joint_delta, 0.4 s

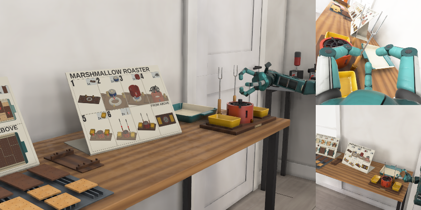R joints 85 18 85 91 -100 17, 356 -430 161, 91 -42 -7, -42 -91 -4, 40, tips 0 -28 136, 24 14 137, -24 14 137. Torso joints 690. Base. Camera 1907 389 408, -74 -64 -20, -65 76 0

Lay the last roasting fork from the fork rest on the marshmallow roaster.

R579488562534425554501t500500500i500500500m500500500 B500500500
